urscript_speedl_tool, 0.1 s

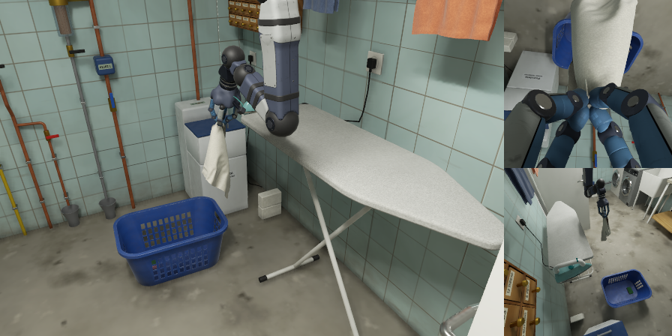R -118 465 1233, -22 92 31, -96 -27 12, 5, tips 0 -10 147, 11 0 147, 0 11 147, -9 1 147. Base. Camera 1466, -1 47 88, 100 2 0

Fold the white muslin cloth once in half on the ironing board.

speedl(in_tool([0.158, -0.087, 0.081, 0.17, 0.29, -0.20]), a=5)
rq_move(255)
set_thumb([0.000, 0.000, 0.000])
set_index([0.000, 0.000, 0.000])
set_middle([0.000, 0.000, 0.000])
set_ring([0.000, 0.000, 0.000])
set_base([0.000, 0.000, 0.00])
